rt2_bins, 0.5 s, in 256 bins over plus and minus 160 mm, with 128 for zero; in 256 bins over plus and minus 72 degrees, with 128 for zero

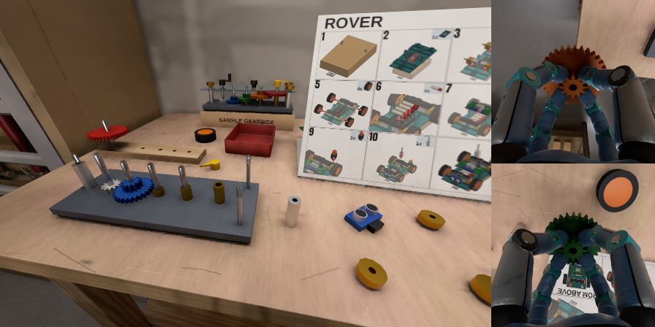R 228 -479 120, 0 0 -100, 78 63 0, 19, tips 0 -16 122, 16 0 122, 0 16 123, -16 0 123. L 416 388 154, 0 0 -100, 60 -80 0, 19, tips 0 16 123, 16 0 123, 0 -16 123, -16 0 123. Base. Head -5 31. Camera 167 -8 198, 85 -8 -52, -9 -100 0

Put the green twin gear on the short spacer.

0 166 187 143 127 128 144 247 128 128 128 128 128 128 127 128 128 128 128 128 128 128 128 128 128 128 246 128 128 128 128 128 128 128 128 128 128 128 128 128 128 128 128 128
